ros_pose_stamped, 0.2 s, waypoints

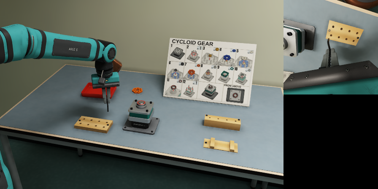R 552 -239 107, 0 0 -100, -35 94 0, 4. Camera -499 -557 749, 86 14 -49, 15 -99 -1
pose: {position: {x: 0.5522, y: -0.2391, z: 0.1070}, orientation: {x: 0.178, y: -0.984, z: -0.001, w: 0.002}}
gripper: {position: 0.0040}

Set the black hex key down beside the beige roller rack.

pose: {position: {x: 0.5490, y: -0.2382, z: 0.0906}, orientation: {x: 0.086, y: -0.996, z: 0.001, w: 0.002}}
gripper: {position: 0.0000}
